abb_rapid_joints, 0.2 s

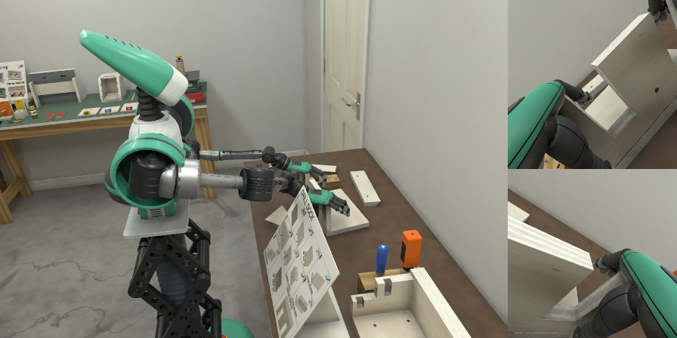R joints 74 -6 -117 62 -156 72 -66, 558 74 78, 34 -8 -94, 91 -23 35, 96, tips 15 -12 123, 21 106 124, 4 106 125, -13 107 122, -28 104 102. L joints 1 36 -11 97 38 -32 -3, 526 277 79, 35 -8 -93, -90 23 -36, 96, tips 15 12 123, 21 -102 125, 4 -106 125, -12 -107 122, -28 -105 102. Torso joints 398. Base. Camera 224 -1152 971, 5 88 -48, 99 -10 -8
T_ROB_R: MoveAbsJ [73.6,-6.2,-116.5,61.7,-156.5,72.4,-65.9], vmax, fine, tool0;
T_ROB_R: g_MoveTo 96.0;
T_ROB_R: Set_thumb [15.0,-12.0,123.1];
T_ROB_R: Set_index [21.1,105.7,124.2];
T_ROB_R: Set_middle [4.0,106.2,125.3];
T_ROB_R: Set_ring [-12.5,106.7,121.6];
T_ROB_R: Set_little [-28.1,104.4,102.2];
T_ROB_L: MoveAbsJ [1.4,36.1,-10.6,97.1,37.7,-32.3,-2.6], vmax, fine, tool0;
T_ROB_L: g_MoveTo 96.0;
T_ROB_L: Set_thumb [15.4,12.1,122.7];
T_ROB_L: Set_index [20.6,-102.3,125.3];
T_ROB_L: Set_middle [4.0,-106.4,125.3];
T_ROB_L: Set_ring [-12.4,-107.0,121.9];
T_ROB_L: Set_little [-28.0,-104.5,102.1];
Set_torso [397.7];
Set_base [0.0,0.0,0.0];

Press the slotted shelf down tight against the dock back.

T_ROB_R: MoveAbsJ [72.8,-6.8,-116.8,60.3,-156.9,71.9,-65.7], vmax, fine, tool0;
T_ROB_R: Set_thumb [14.9,-11.9,123.1];
T_ROB_R: Set_index [21.1,105.6,124.3];
T_ROB_R: Set_middle [3.9,106.2,125.3];
T_ROB_R: Set_ring [-12.6,106.7,121.6];
T_ROB_L: MoveAbsJ [1.9,35.6,-12.1,93.8,38.7,-30.1,-4.2], vmax, fine, tool0;
T_ROB_L: g_MoveTo 95.8;
T_ROB_L: Set_thumb [14.9,13.0,122.3];
T_ROB_L: Set_index [20.8,-106.4,123.5];
T_ROB_L: Set_ring [-12.4,-107.1,121.8];
T_ROB_L: Set_little [-28.0,-105.0,102.1];
Set_torso [396.8];
Set_base [-0.1,0.0,0.0];
